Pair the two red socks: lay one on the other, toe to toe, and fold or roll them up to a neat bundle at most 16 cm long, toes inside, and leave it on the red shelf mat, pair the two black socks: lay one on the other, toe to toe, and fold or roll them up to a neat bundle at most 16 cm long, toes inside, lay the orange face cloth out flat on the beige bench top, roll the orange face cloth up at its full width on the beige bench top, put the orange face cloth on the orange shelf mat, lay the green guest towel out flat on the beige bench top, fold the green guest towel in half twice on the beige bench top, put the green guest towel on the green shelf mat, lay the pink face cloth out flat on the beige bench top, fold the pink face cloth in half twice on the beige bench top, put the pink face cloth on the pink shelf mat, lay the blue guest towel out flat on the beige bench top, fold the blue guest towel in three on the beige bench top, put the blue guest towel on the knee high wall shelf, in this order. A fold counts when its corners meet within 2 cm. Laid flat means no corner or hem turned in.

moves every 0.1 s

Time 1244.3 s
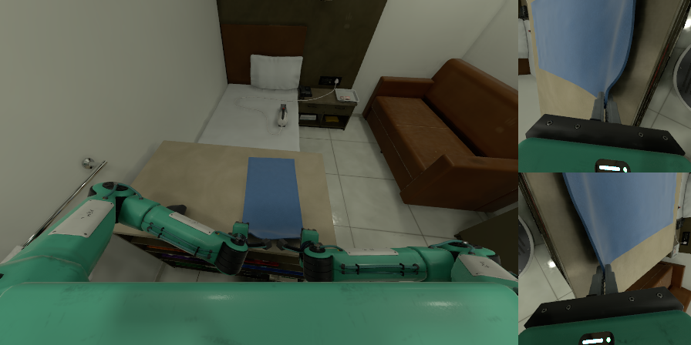C548 R538664311508579561510438578004e626618276 L483665318508579561490562422004e392604314 E500550

R487508492502500500500 L487507492503500500500
R488507492503500500500 L487507492
R489507492 L488507492502500500500e492500495
R489507491502500500500 L490506492503500500500
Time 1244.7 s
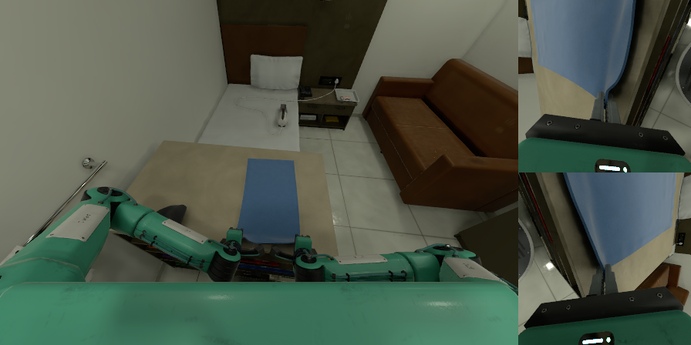C548 R534667309508577564510436576004e621623275 L478668315508577563490564424004e389605311 E500550

R489506491503500500500 L490506491503500500500
R490505492 L490506491
R494503494 L493503494501500499500
R498501497501500500500 L498500498
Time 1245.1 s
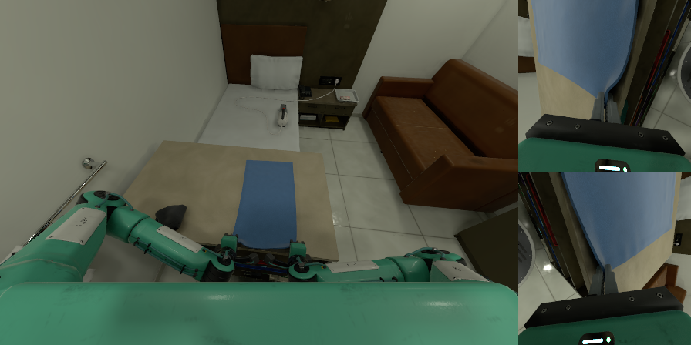C548 R529670306508575566510434574004e617627274 L474671312509575566491567426004e386607308 E500550

hold
hold
hold
hold
R500500500
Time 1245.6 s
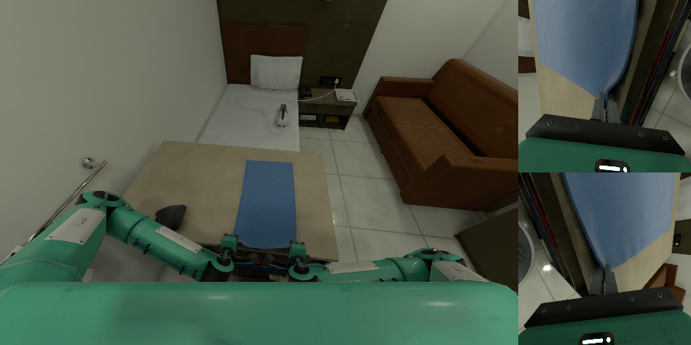C548 R529670305508574566510433574004e617627274 L474671312509574566491567426004e386607308 E500550

hold
hold
hold
R500499500500500499504 L500499500500500500504
R500498501500500499508 L500498501500500500508
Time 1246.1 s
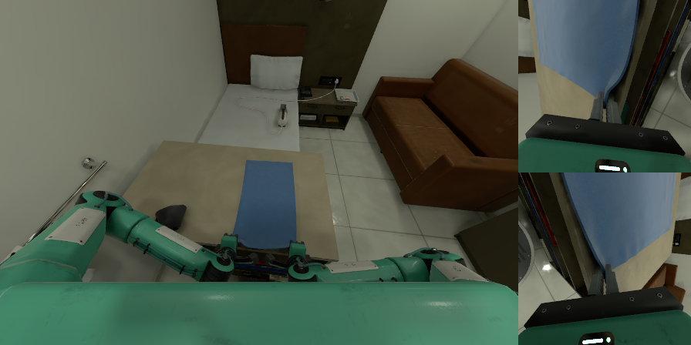C548 R529671306509574566509433574012e617627274 L474670312509575566491567426012e386606308 E500550

R500497501500500500500 L500498501
R500497501500500500506 L500498501500500500506
R501498501 L500497501
R500498500
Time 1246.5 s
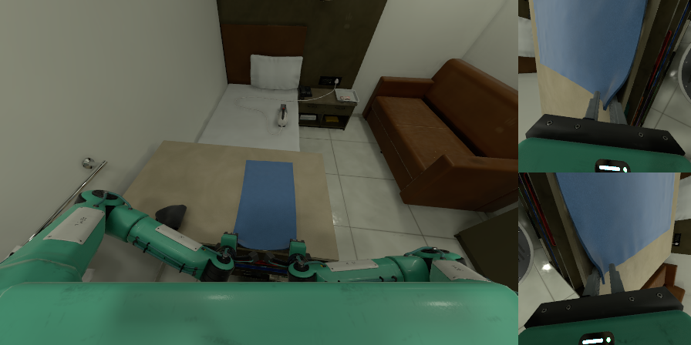C548 R529670307509574566509433574018e617627275 L474670313509575566491567426018e386606309 E500550

R500498496 L499498495
R499498491 L499499490
R499499488 L499499488
R498499487500500500503 L498499488501500500503
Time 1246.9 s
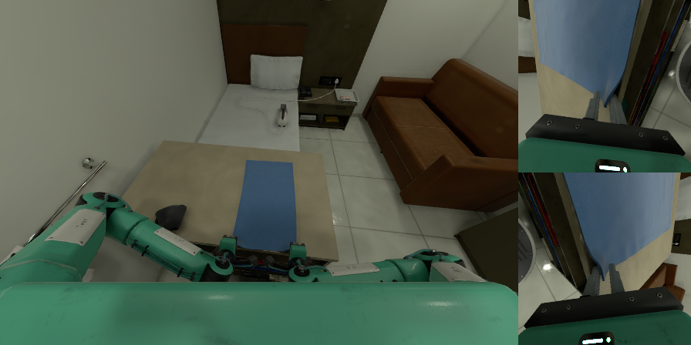C548 R529669303509574566509433574019e617628274 L474669309509575566491567426020e386607308 E500550

R498500488 L498500489
R498500489e498501499 L499500489e503503500
R499500489 L499499489
R499499490500500500510 L499499491499500501510
